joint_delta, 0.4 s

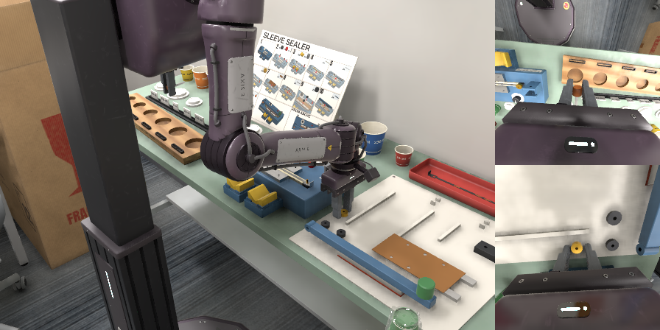R joints -15 7 5 91 -28 -75 -63, 350 -256 16, 0 -1 -100, -100 5 0, 29. L joints 55 86 -88 137 -68 -25 132, 248 295 218, 0 0 -100, 5 100 0, 17. Torso joints 947. Base. Camera -479 -870 779, 56 65 -52, 73 -68 -6

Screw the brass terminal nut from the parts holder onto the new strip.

R501501498499501500501471 L500500500500500500500483 B500500500
